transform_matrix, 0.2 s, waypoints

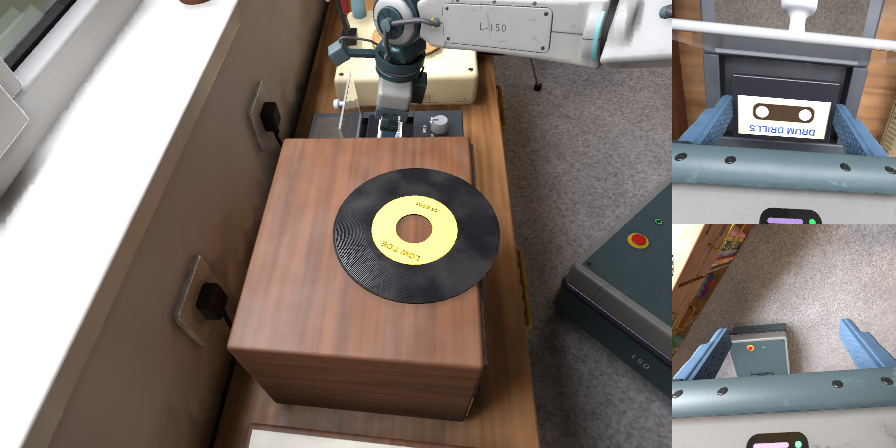R 725 -239 364, 0 0 -100, 0 -100 0, 110. L 501 599 82, 12 13 -98, 71 -71 0, 99. Camera 60 955 598, 54 -28 -80, -60 -79 -14
right matrix: 1.000 0.000 -0.001 0.725 0.000 -1.000 -0.002 -0.239 -0.001 0.002 -1.000 0.364; gripper: 0.110
left matrix: 0.695 0.708 0.124 0.501 0.697 -0.706 0.128 0.599 0.178 -0.003 -0.984 0.082; gripper: 0.099

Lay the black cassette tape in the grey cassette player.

right matrix: 1.000 0.000 0.000 0.725 0.000 -1.000 -0.001 -0.239 0.000 0.001 -1.000 0.364
left matrix: 0.695 0.708 0.124 0.501 0.697 -0.706 0.128 0.599 0.178 -0.003 -0.984 0.077; gripper: 0.095
